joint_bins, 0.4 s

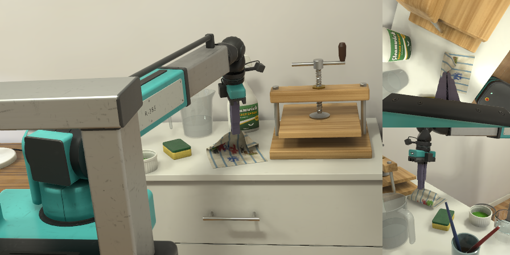R joints 18 92 224 6 -83 54, 803 -215 904, 17 5 -98, -93 -31 -18, 2. Torso joints 623. Camera -1041 -493 1565, 92 21 -33, 19 -98 -9

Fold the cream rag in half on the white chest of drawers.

138 123 92 144 149 114 0 128
